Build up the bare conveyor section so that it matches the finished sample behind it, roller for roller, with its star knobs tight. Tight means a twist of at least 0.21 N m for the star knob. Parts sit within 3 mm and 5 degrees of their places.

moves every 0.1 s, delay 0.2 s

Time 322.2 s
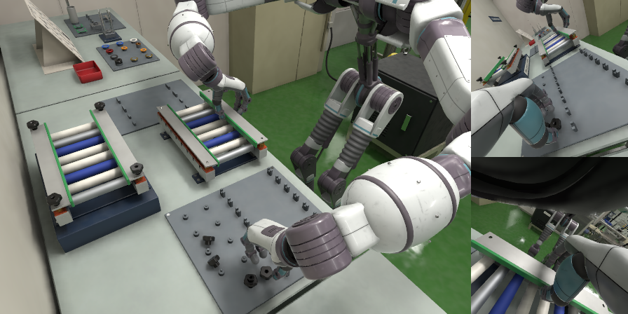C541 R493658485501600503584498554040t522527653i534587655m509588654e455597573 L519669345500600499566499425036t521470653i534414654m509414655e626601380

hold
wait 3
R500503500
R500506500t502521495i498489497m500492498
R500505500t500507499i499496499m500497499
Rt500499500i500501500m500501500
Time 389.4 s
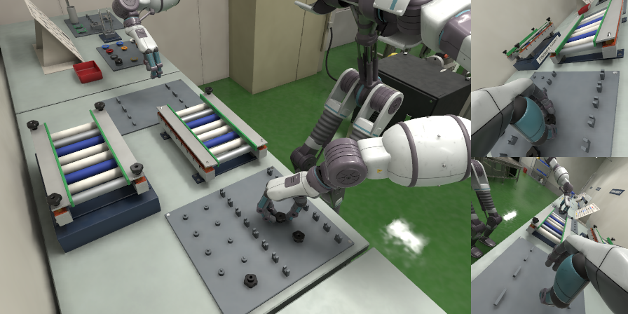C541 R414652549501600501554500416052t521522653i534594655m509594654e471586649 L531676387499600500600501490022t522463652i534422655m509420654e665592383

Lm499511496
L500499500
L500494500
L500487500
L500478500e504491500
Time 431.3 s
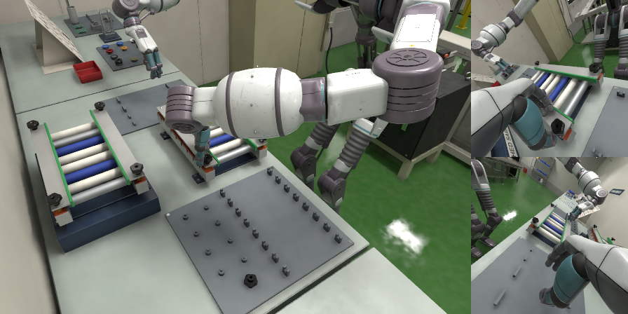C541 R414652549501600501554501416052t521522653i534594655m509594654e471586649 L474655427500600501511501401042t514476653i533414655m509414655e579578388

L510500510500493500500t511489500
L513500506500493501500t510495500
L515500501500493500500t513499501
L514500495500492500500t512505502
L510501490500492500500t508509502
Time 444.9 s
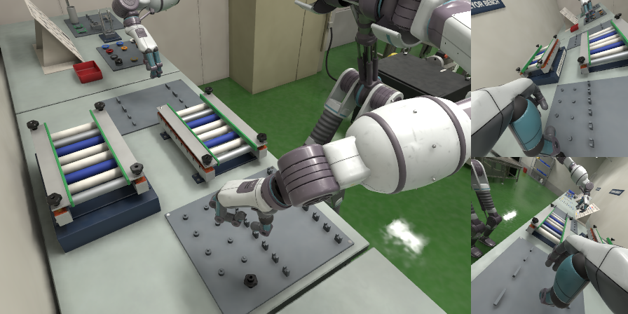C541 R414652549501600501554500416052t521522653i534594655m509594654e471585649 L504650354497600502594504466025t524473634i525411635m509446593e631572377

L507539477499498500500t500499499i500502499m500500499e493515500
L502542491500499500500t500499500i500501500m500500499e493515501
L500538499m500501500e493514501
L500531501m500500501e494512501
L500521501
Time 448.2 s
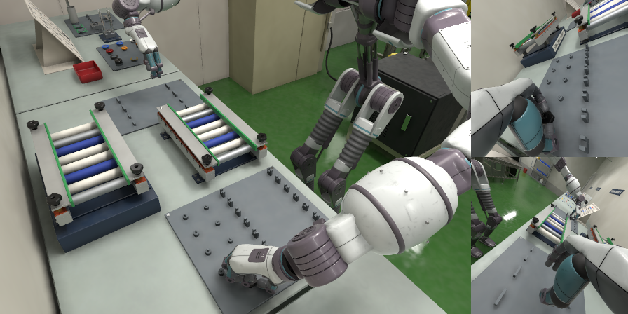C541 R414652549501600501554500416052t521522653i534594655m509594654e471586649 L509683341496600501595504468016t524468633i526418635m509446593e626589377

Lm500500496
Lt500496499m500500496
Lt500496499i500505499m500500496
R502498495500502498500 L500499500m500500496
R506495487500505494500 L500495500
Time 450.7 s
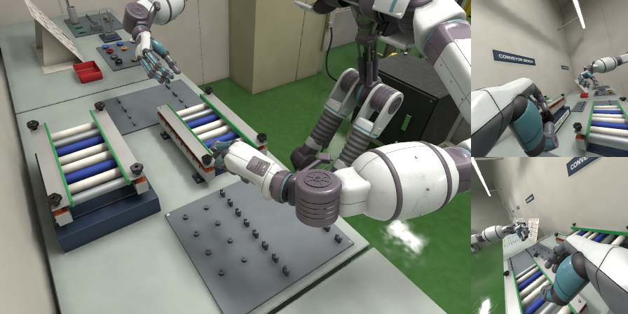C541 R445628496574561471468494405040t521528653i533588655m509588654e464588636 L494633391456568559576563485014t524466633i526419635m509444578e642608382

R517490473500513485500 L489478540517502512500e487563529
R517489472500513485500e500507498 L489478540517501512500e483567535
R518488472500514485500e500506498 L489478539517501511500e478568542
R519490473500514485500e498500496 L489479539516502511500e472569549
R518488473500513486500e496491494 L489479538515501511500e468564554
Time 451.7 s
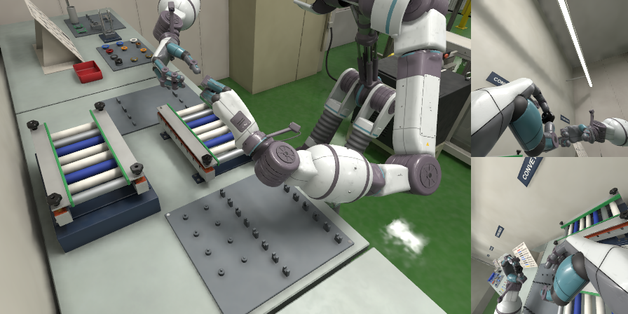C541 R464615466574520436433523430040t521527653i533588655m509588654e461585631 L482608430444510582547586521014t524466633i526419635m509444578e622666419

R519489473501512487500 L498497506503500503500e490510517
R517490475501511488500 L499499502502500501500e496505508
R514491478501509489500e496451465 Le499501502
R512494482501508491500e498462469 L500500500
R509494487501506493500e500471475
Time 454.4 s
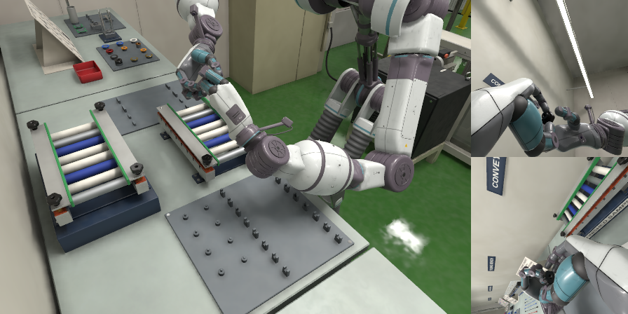C541 R480605438553496415428550452040t521528653i533587655m509588654e456549599 L480604436445499583542586528014t524466633i526419635m509444578e614674431

Rt500504500i500495500m500495500
Ri500495500m500495500
Rt500499500i500495500m500495500
Rt501504499i500498499m500498499
Rt501514497i499494498m500495498
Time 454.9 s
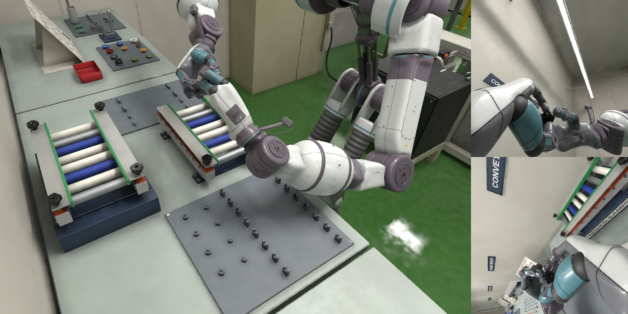C541 R480605438553496415428550452027t521533653i534580655m509580655e456549599 L480605436445499583542586528014t524466633i526419635m509444578e614674431

Rt502523494i499491497m499492496
Rt502523493i498490497m499490496
Rt502523493i498488496m499489495
hold
hold
Rm500489496 Lt500498499i501503499
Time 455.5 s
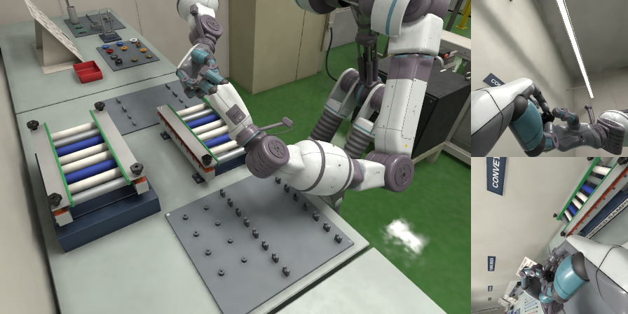C541 R480605438553496415428550452023t522535653i534579654m508579654e456549599 L480605436445499583542586528014t524466633i526419635m509444578e614674431

Rt501516496i499491498m500492498 Lt500500499i500501500
Ri499492498 Lt500501500i500499500
Rm500492497 Lt500501500
Lt500501500i500499499
Lt500502500i500499500
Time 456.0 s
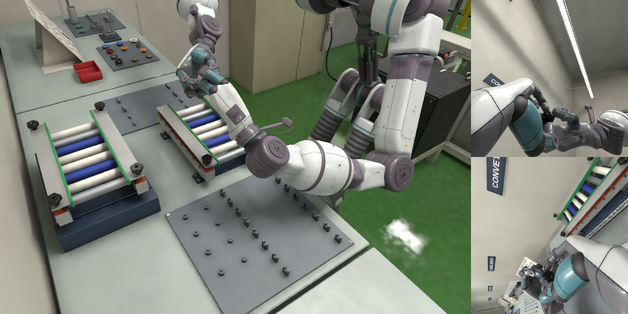C541 R480605438553496415428550452024t521535653i534579655m509580655e456549599 L480605436445499583542586528016t524467633i526418636m509444578e614674431

Lt500506501i499495500m500500501
Lt500508500i499493500m500501506
Lt500504500i499495500m500500507
Lm500500507
Lt500498500m500500507
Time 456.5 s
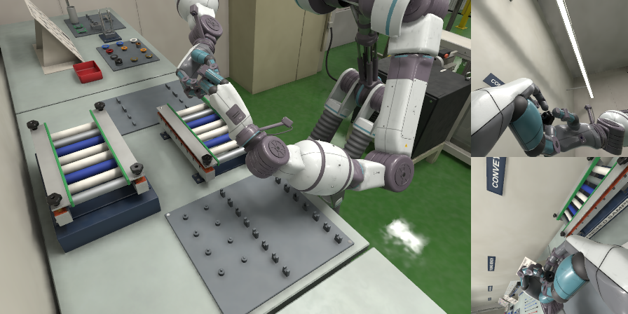C541 R480605438553496415428550452024t521535653i534579655m509580655e456549599 L480605436445499583542586528026t524474633i525412635m509445582e614674431

Lm500501506
Lm500501505
hold
hold
R496500506 L504500493
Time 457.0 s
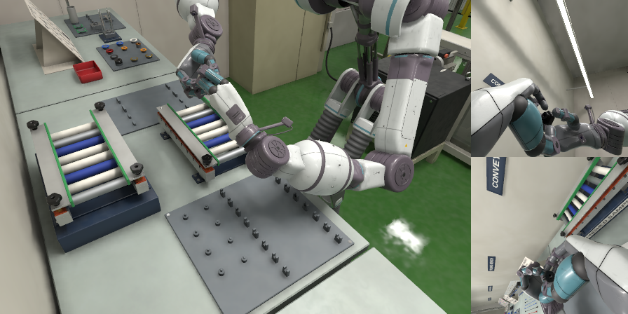C541 R480605438553496415428550452024t521535653i534579655m509580655e456549599 L480605436445499583542586528024t524473633i525411635m509446592e614674431

R492500513 L508501487499500500500
R489502517501499502500 L511503483497500499500
R488503517501497504500 L512505483494501498500
R487506515502494508500 L512509482490503497500
R486510514503491512500t501517495i498491497 L512513481485504495500e513476467
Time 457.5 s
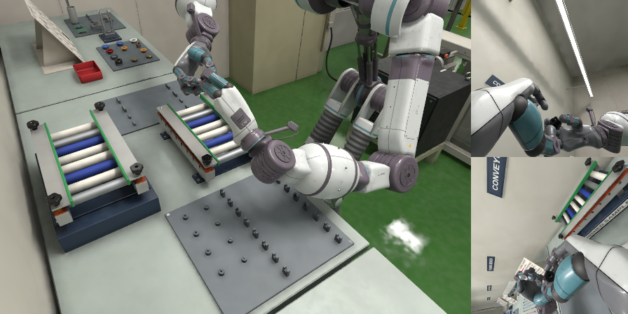C541 R477605443554498416428549452024t521535653i534579655m509580655e456551604 L484605431445502583542587526024t524473633i525411635m509446592e617673429

R485512513503490515500 L513515480483505494500e514471463
R484513515504489515500t501518495i499490497m500491496 L514515479482505494500e513469465
R484512516504489515500t502520495i499490497m500490496 L514515480481505494500e510470469
R484511516503490515500t502521494i499489497 L514514481481505494500e508470470
R485513516503490515500t502522494i498489497m499489496 L514516482481505494500e508472473
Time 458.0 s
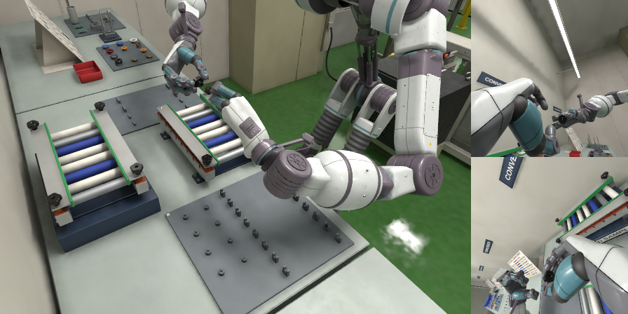C541 R470611451566516427427535442024t521535653i534579654m509579654e457560614 L491613421452529583551586499024t524473633i525411635m509446592e623662414

R485512515504489515500t502523493 L514516481482505494500e507472475
R485510514504489515500 L514515481481505494500
R486511514504489515500 L514516481481505494500
R486512515503489515500 L514515481481505494500
R486512515503489515500 L513515482482505494500
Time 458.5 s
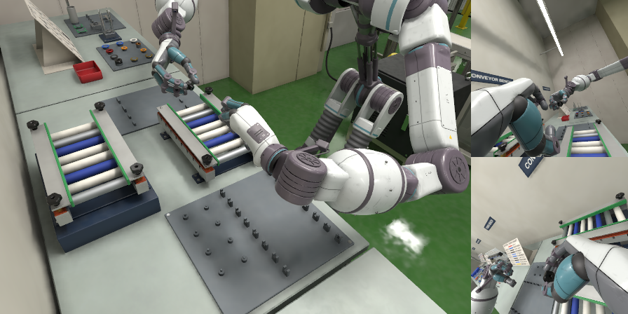C541 R463618459571538442432520430023t521535653i534578655m509579654e458572621 L499623411464559572559574468024t524473633i525411635m509446592e628648401

R486512515503490515500 L513516482482505493500
R486511514504490515500 L513516483481505493500
R487512514504489515500e500498500 L514515482481505494500
R487511514504489515500 L514516482481505494500
R488512514504489515500 L514517483482505494500
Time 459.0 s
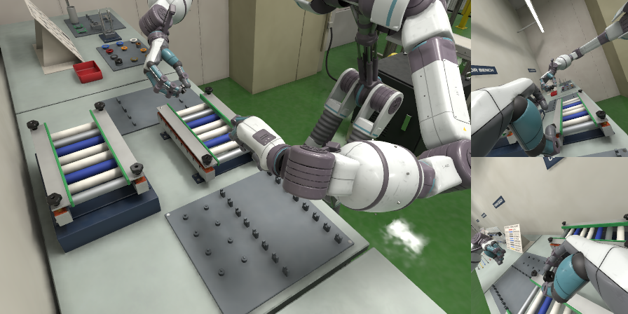C541 R455625468568560458443507418023t521535653i534578655m509579655e458577623 L507632401478583551562553442024t524473633i525411635m509446592e630636393

R487512514504489516500 L514517483482505494500
R488512515504489516500 L513517484481505494500
R488512515504490515500 L513516484481505494500
R488512515504490515500 L513515485483505494500e505484493
R488512514504489515500 L511514486485504495500
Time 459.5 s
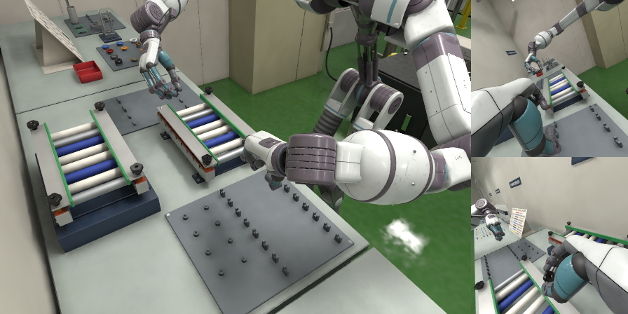C541 R448633476555580474460498409023t521535653i534578655m509579655e458576623 L515642391491597523560524424024t524473633i525411635m509446592e632628389

R488512514504489515500 L509512488487503496500
R489513514504489515500e500495501 L507512492490503497500
R489513515504489516500 L504511495494502498500
R489512515504489516500 L502509497
R489513515504490515500 L501506499
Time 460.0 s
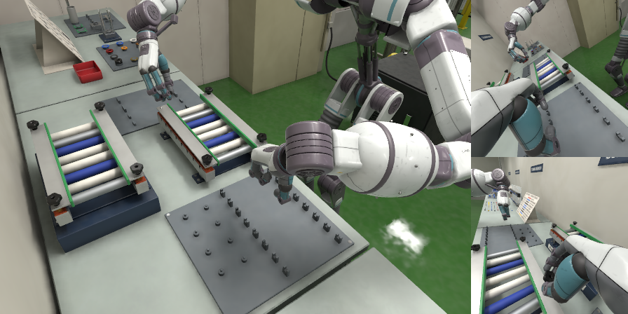C541 R441640484535593488479496402023t521535653i534578655m509579655e458575624 L520649384500600501556501417024t524473633i525411635m509446592e634622387

R489513515504490514500
R490512513504490514500
R491511512503491512500
R493510510503493510500e501497502
R495511508502495508500e501497502
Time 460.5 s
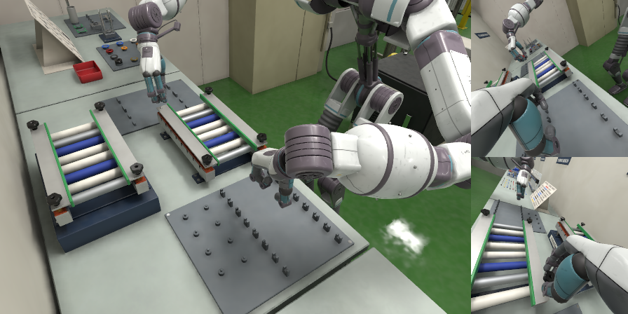C541 R435647492511599498498498400023t521535653i534578655m509579655e459575625 L521651384500600500556500417024t524473633i525411635m509446592e635623387

R497510504501497505500
R499511502
hold
R499502500
hold
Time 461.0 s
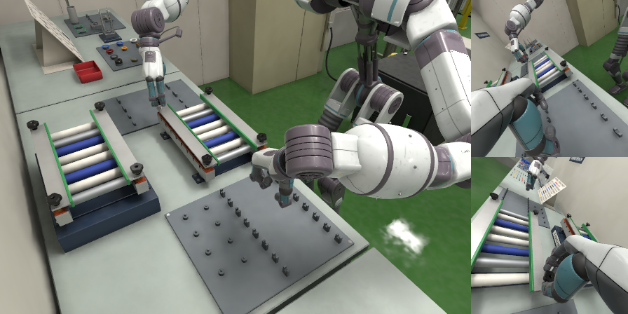C541 R432652495501600501505501400023t521535653i534578655m509579655e459575626 L521651384500600500556500417024t524473633i525411635m509446592e635623387

hold
hold
R500502501
R500505502
R500506502
R500505502
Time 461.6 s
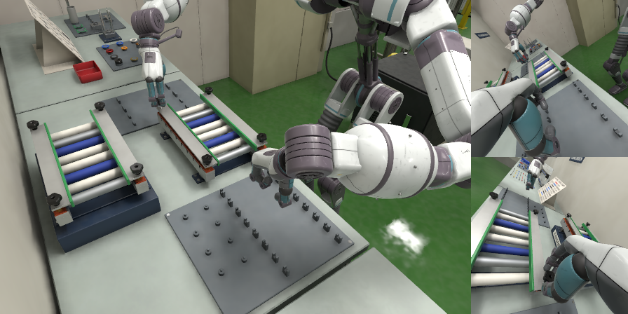C541 R432652495501600501505501400023t521535653i534578655m509579655e459575626 L521651384500600500556500417024t524473633i525411635m509446592e635623387

R499504501
R500503501
R500502500
R500502500
R500503500
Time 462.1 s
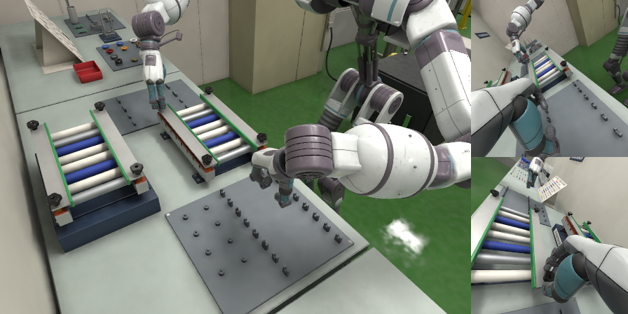C541 R432655496501600501505501400023t521535653i534578655m509579655e459576627 L521651384500600500556500417024t524473633i525411635m509446592e635623387

Rt502516496i498491497m500491496
R500502500t502518495m500490495
Rt502516496m500491496
Rt502518495m500490496
Rt502520494i498490497m499489496
Rt502523494i498489497m499488496
hold
R500501500500501500500m500488495
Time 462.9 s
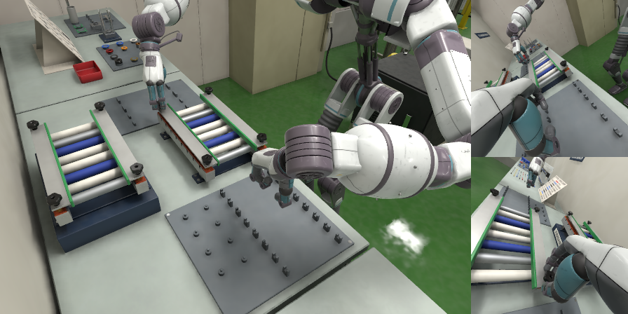C541 R432656496501600501505501400023t521535653i533578654m509580654e459577626 L521651384500600500556500417024t524473633i525411635m509446592e635623387

R500502500500508500500
R500503500500515500500
R500502500500519500500e502489505
R500503500500520500500
R500503500500521500500
R500502500500520501500
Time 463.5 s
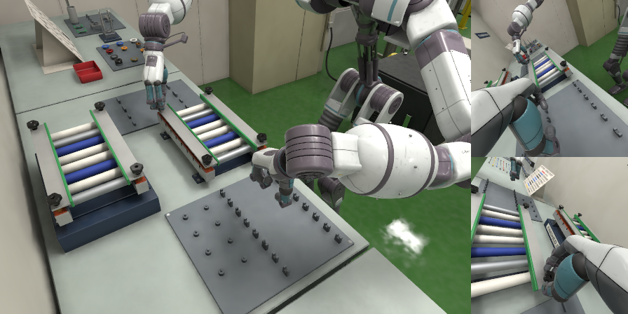C541 R432656495502600501484501401023t521535653i533578654m509580654e460574628 L521651384500600500556500417024t524473633i525411635m509446592e635623387

R500500500500512501500
R500498501500505500500
R500497501
Rt503516496i499492498m499490497
Rt503518495i499491497m499489496
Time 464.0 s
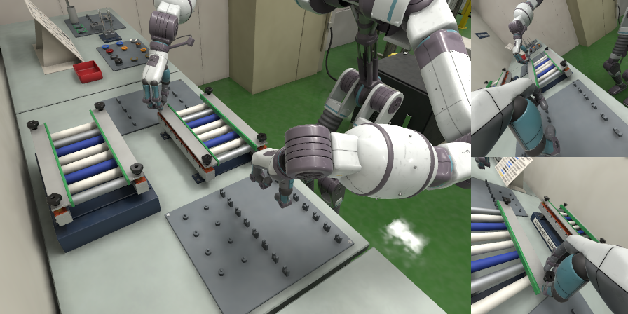C541 R432655495502600501462501407023t521536653i533578655m509580654e460572629 L521651384500600500556500417024t524473633i525411635m509446592e635623387

Rt503515495i499492497m499490496
Rt502516495i498491497
Rt502519495i498490497m500488495
R501498500500501500500t503522494i498488497m500487495
R501499500501508500500t502519495i498490497m500489495
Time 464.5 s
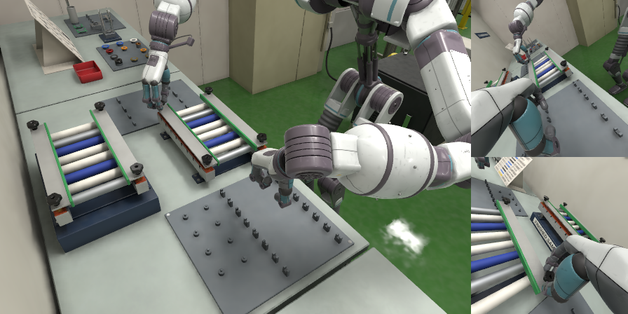C541 R432655495501600501462501407023t522535653i534578654m509580655e460572629 L521651384500600500556500417024t524473633i525411635m509446592e635623387

R501501500501516500500t502515496i498492497m499490496
R501501500501526501500t502516496i498491497e499515499
R501501501500534501500t502519495i498490497m499489496e499530496
R501501501500540501500t502521494i498489497m500488495e497536489
R501501501501545500500t502522494i498488497m500487495
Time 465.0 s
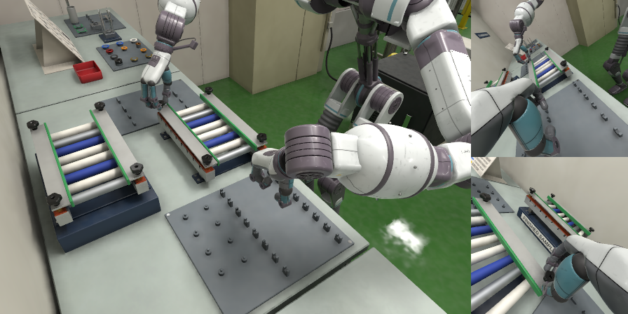C541 R432656495501600501439502421023t522536653i534579654m509580655e460575628 L521651384500600500556500417024t524473633i525411635m509446592e635623387

R501501501501550500500t502517495i499490497m500489496
R501501501501554501500t500507499i499496499m499496499
R501501501502554501500t499500500i499500500m499500500e487510447
R500501500502537501500t499499500i499501500m500501500
R497500500m500501500
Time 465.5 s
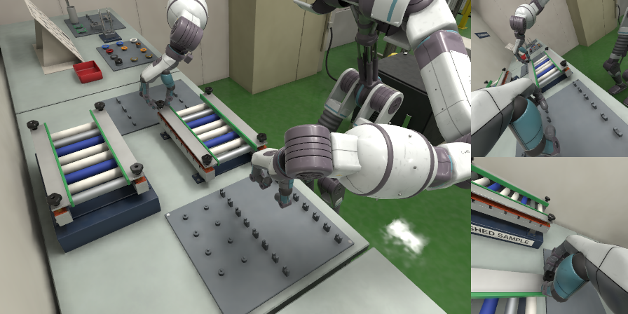C541 R432655495501600499400501495025t523535653i534580655m509580655e457587616 L521651384500600500556500417024t524473633i525411635m509446592e634623387

R495499501502503500500t500499500i500501500m500501500
R492499501t500499500i500503500m500503500
R490500497501498500500t500498499i500506500m500505500
R488501493500496500500
R487501491500495500500
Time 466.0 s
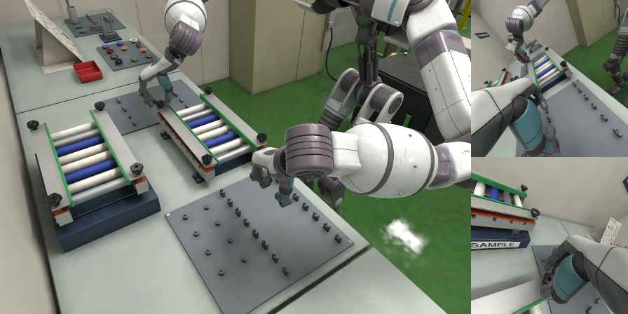C541 R430655495501600500402501517035t522527654i533582655m509583655e455588605 L521651384500600500556500417024t524473633i525411635m509446592e634623387

R486501494500494500500t501507499
R485500498500494501500t501510499
R485501503500494501500t499512498
R487501508500494500500t496514498e502495512
R490501512500494500500t493514498e503495516
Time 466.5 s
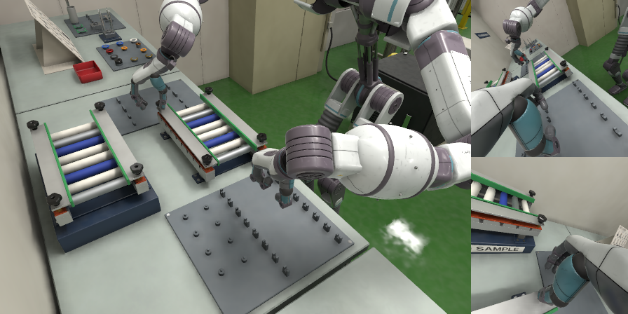C541 R424655491501600501400500508044t526522654i533586655m509587655e454588604 L521651383500600500556500417024t524473633i525411635m509446592e635623387

R495501515500494500500t489511498e504497520
R501502516500494500500t487504499e504499520
R507502514500494500500t489496500e504499519
R511502509500493500500t493491502
R513502503500493500500t496489502
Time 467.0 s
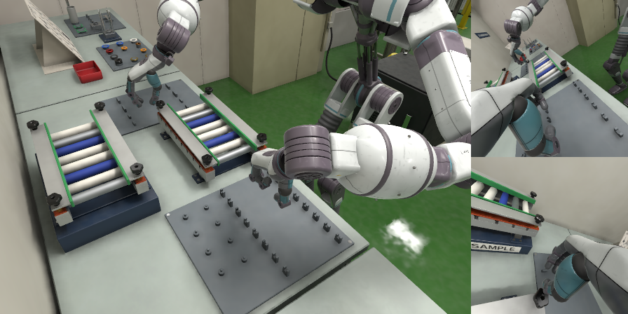C541 R421655497501600501400501499024t521542650i533587655m509587655e455587611 L521651384500600500556500417024t524473633i525411635m509446592e634623387

R514503499500494500500t499487503
R514503494500494500500t502487503
R512502491500494499500t506487503
R509501487500494499500t509491502
R505501484500494500500t511496501
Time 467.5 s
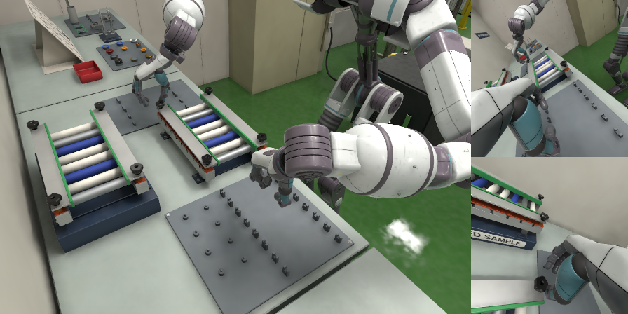C541 R426655498500600501401500488036t511530653i533587655m509587655e457587616 L521651384500600500556500417024t524473633i525411635m509446592e634623387

R500501484500494500500t511501500
R495501486500495500500t509505500
R491501489499495500500t506508499e498496494
R489501493499494500500t503510499e499496498
R488500498500494500500t500511499
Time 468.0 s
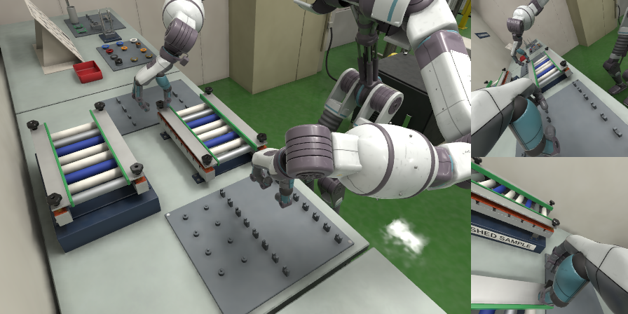C541 R427655491500600501402500478046t524520654i533587655m509587655e456587612 L521651384500600500556500417024t524473633i525411635m509446592e635623387

R487500503500495500500t498511499
R488500507499494500500t494510499
R491501511499494500500t492507499
R495502515500494500500
R501502515500494500500t487499500
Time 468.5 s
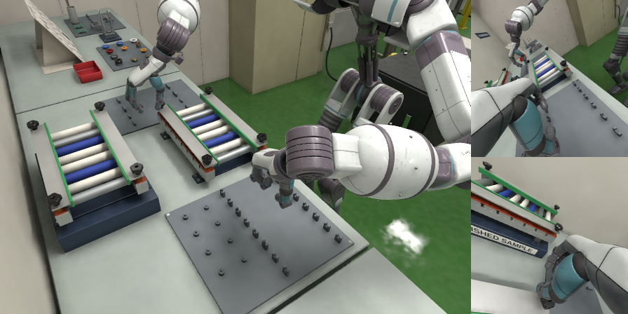C541 R422655490500600500405501469034t533532653i533587655m509587655e456586613 L521651383500600500556500417024t524473633i525411635m509446592e635623387

R507502513500493500500t488493501
R512503510500493500500t490488501
R515503505501494499500t494484502
R516503499501494499500t499483503
R515503494500494500500t503486503
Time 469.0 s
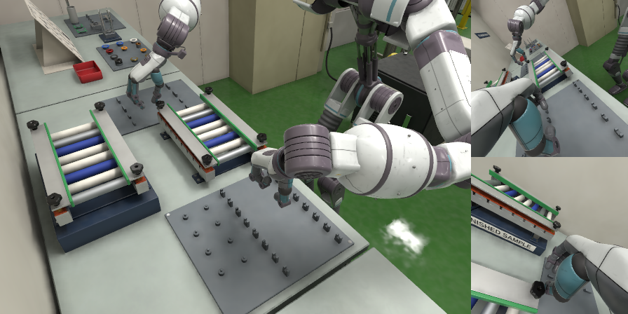C541 R423655496500600500408500460027t515540651i533587655m509587655e458586621 L521651384500600500556500417024t524473633i525411635m509446592e634623387

R513502490500494500500t507490502
R509501487500494499500t509496501e498498494
R505501485500494499500t510500501e497497491
R500501485500494500500t509505500
R496501487500494500500t507509500
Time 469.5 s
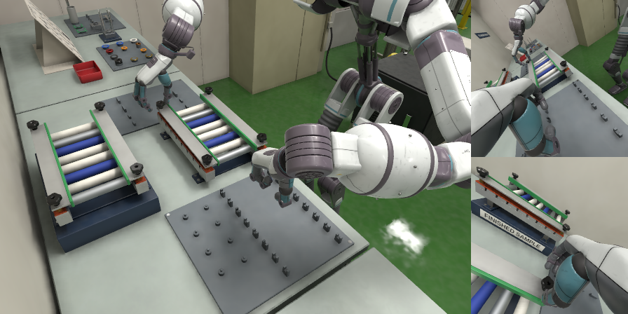C541 R429655492501600501413501450047t516519654i533587655m509587655e458586621 L521651384500600500556500417024t524473633i525411635m509446592e635623387

R492500490499495500500t504511499
R489501493499495500500t501513499
R487501498499494500500t498514498
R486501503500494500500t495513498
R489501508500494500500t492508498
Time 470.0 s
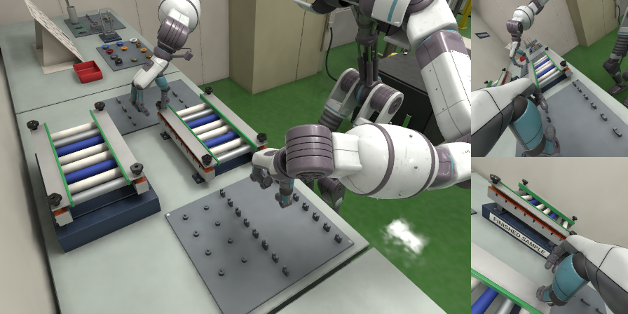C541 R427656487501600501418501442041t529525654i533587655m509587655e457585617 L521651384500600500556500417024t524473633i525411635m509446592e635623387

R491501512500494500500
R497501514500494500500t488498500
R502502514500494500500t489493502
R508503512500493500500t491488503
R512503509500494500500t496485503e504497513
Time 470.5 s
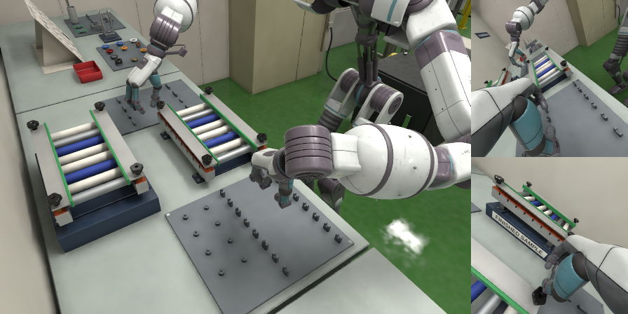C541 R422655490500600501424501435023t522543650i533587655m509587655e458585621 L521651384500600500556500417024t524473633i525411635m509446592e635623387

R510503505500496500500t501484503
Rt504486503
R503501499t507490502
Rt509494501
Rt509498500
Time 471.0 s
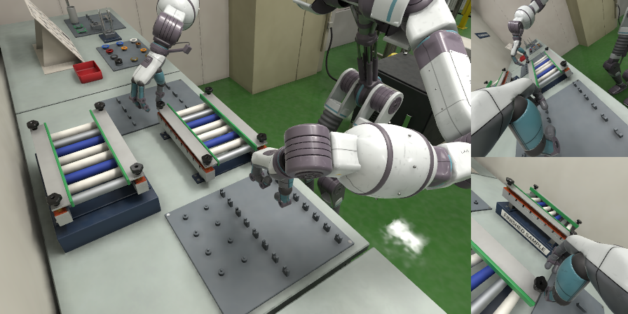C541 R425656494500600501429501430040t513527653i533587655m509587655e459584626 L521651384500600500556500417024t524473633i525411635m509446592e634623387

R505501499500499499500t509501500
R510501498500497499500t509504500
R513501495500495500500t509505500
R513501491500494500500t508507500
R511501488500494500500t507509500
